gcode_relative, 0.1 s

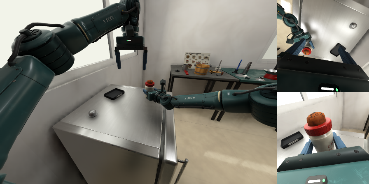R 692 53 921, 84 52 -14, 53 -85 0, 60. L 540 130 1110, 0 0 -100, 0 100 0, 110. Base. Camera 119 17 1210, 87 17 -47, 19 -98 0

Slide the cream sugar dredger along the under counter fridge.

T1 G91 G1 X-15.1 Y1.5 Z0.2 A0.0 B0.0 C0.3 S49.6
